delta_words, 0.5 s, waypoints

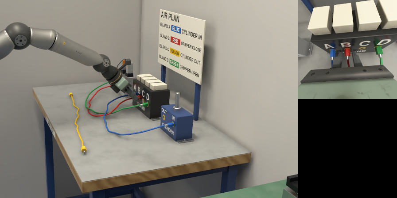R -49 558 1736, 62 73 30, 41 3 -91, 30. Camera 626, 1 31 95, 100 -3 0

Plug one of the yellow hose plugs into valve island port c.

R left 10 up 11 near 4 ccw 1
